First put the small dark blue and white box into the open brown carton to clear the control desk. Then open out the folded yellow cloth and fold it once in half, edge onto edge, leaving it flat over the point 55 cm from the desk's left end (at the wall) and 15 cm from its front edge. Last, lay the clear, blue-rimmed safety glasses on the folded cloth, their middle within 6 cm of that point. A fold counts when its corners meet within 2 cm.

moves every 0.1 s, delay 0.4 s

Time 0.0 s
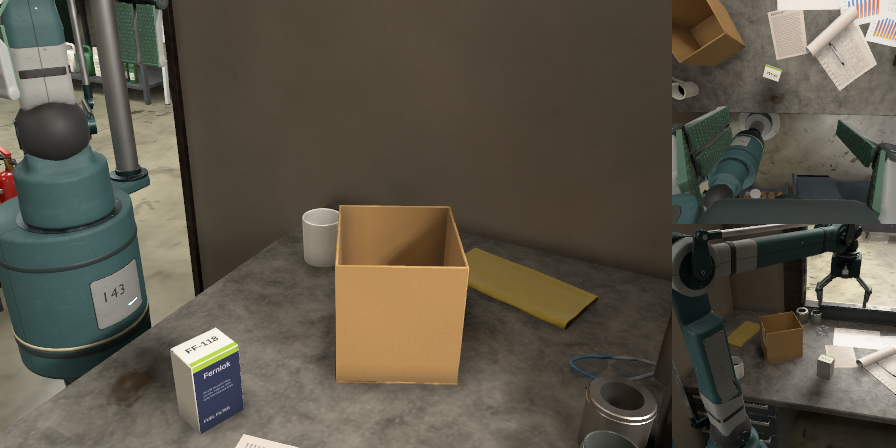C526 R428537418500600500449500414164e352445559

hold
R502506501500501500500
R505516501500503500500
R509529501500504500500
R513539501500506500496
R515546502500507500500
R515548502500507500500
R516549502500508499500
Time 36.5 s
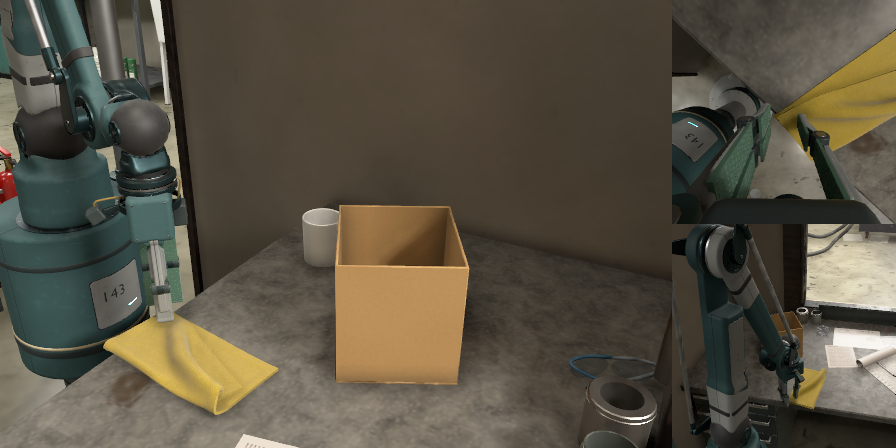C526 R422645476500600500524500403046e366446539

R512487486499516500500
R513493485499518499500
R515495483499519499500
R516497481499518500500
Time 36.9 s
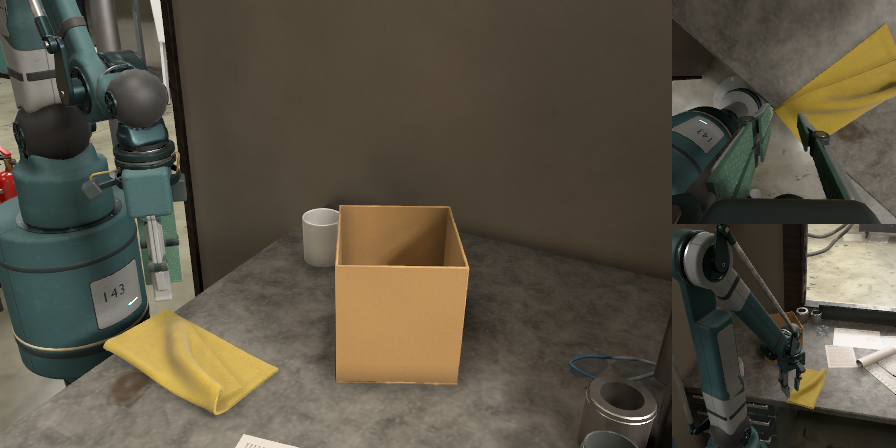C526 R424631474500600501519501402046e355445552

R515498482500518500497
R515498482500518499500
R515497481499518499500
R516497481499518500500
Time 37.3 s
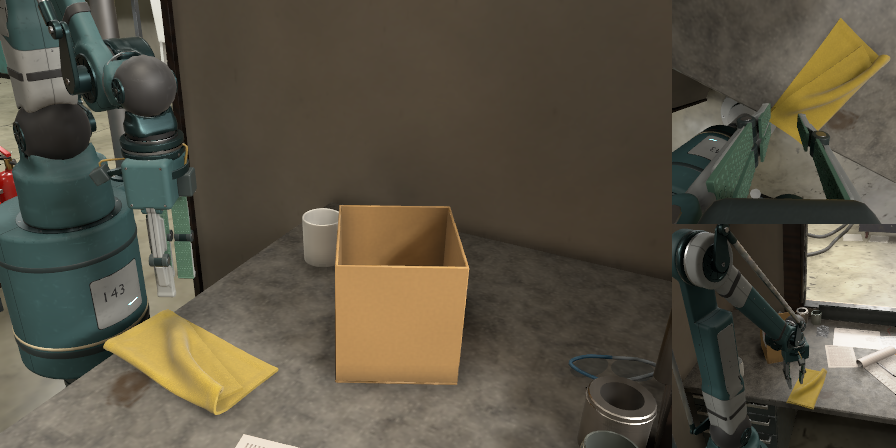C526 R430627467500600500492500400046e357445550

R516498482499518500500
R516498481499518500500
R515497481500518499500
R516497481500519499500
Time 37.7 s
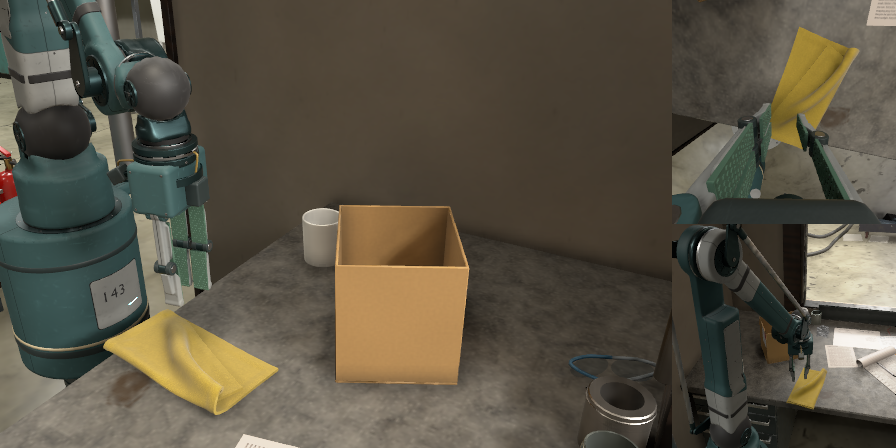C526 R437626459500600501465500406043e363445543

R515498482499519500500
R516498482499518500500
R516498481499518499500
R516498481499518499500
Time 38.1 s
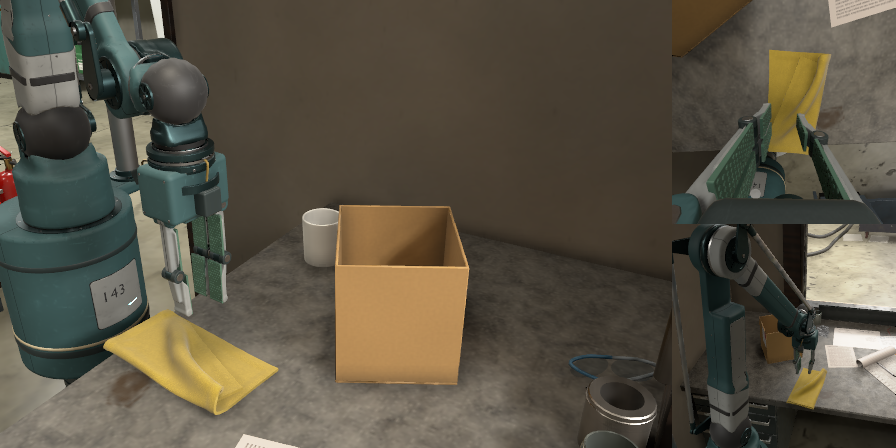C526 R444625450500600501440500420043e368446537

R515497481499518499497
R515497482500518500500
R516498482500518500500
R516498482499517499500
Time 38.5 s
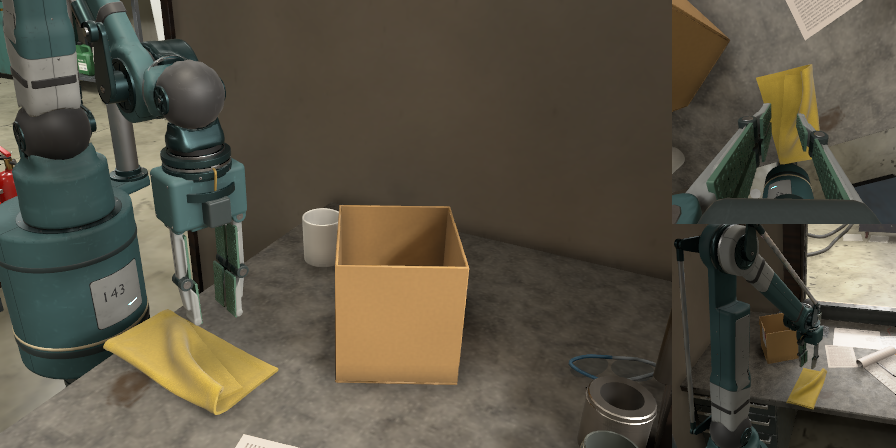C526 R451624442500600500419500441043e374447531

R513498484499516499500
R510499487499513499500
R507499491499508500500
R504499495499504500500
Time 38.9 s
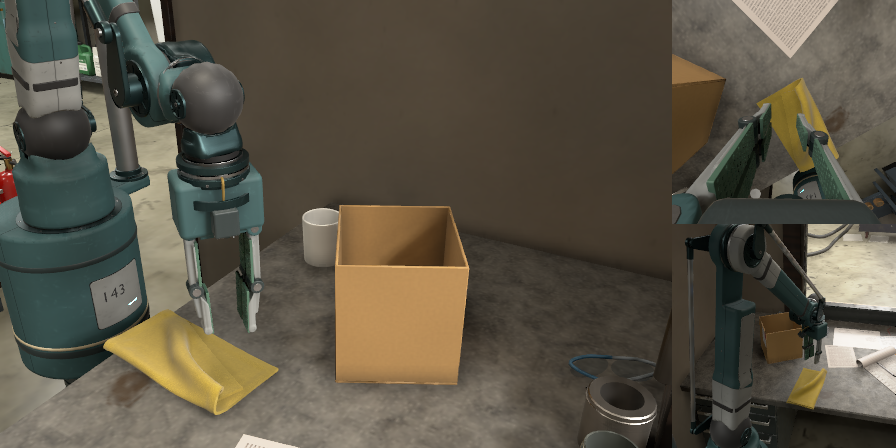C526 R458623434499600501406500466043e379449524

hold
hold
hold
R497508501500503499500
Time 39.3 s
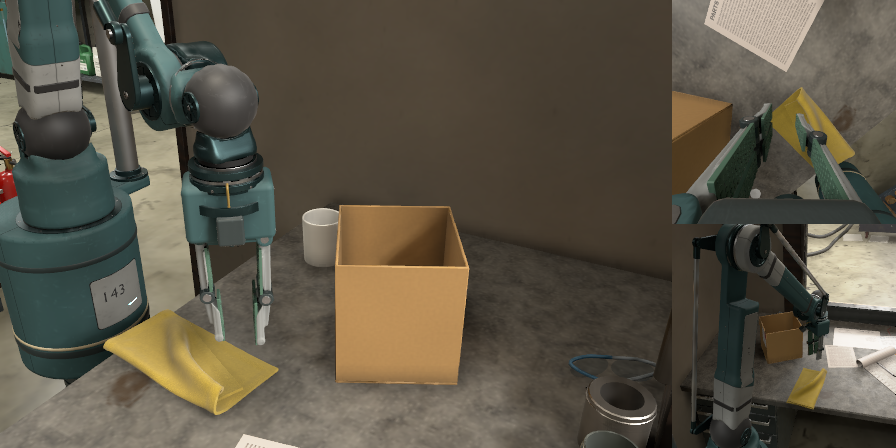C526 R462622428499600500401499485040e382450520

R494518502500507500500
R491527502500510500500
R490531503500511500500
R492529502500510500500
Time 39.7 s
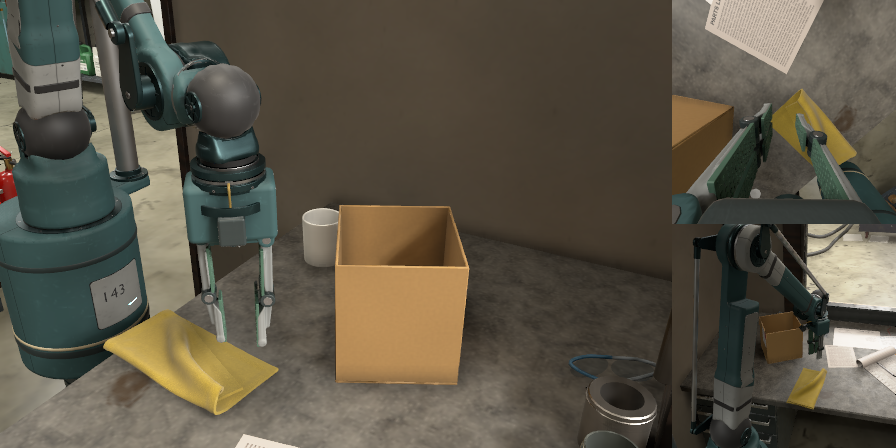C526 R463622427500600500401500486040e383450520

R495524502501508500500
R497520501501504501500
R498517500
R500515500
